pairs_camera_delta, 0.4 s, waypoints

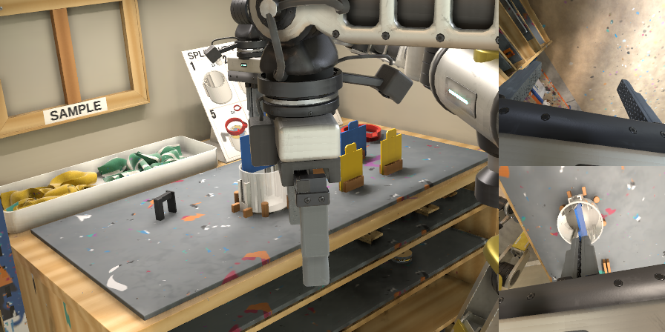R 14 -92 1242, 5 97 26, -62 -17 77, 2. L 52 65 577, 7 94 33, 4 33 -94, 110. Base. Camera 1377, -7 -94 -33

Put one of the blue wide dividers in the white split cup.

R: position x=+4 y=+46 z=+16 rotation rx=-0.1 ry=+0.1 rz=+0.0 grip=-2 | base forward=+0 left=+0 turn_left=+0.0
